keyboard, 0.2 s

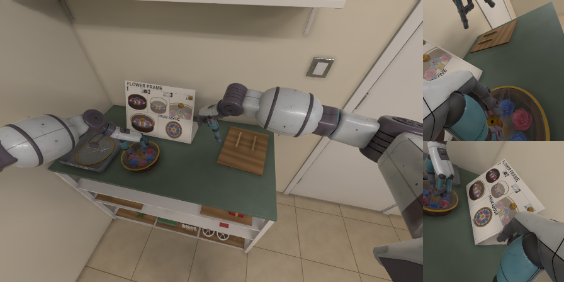R -13 542 555, 0 100 1, -65 0 76, 85, tips 21 -14 152, 22 128 153, 8 54 93. L -372 665 534, -1 100 1, -93 -1 -38, 16, tips 22 -41 152, 34 -76 154, 9 -78 154. Base. Head -9 48. Camera 732, 0 74 67, 100 0 0

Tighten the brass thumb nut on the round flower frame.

L> e20 x15
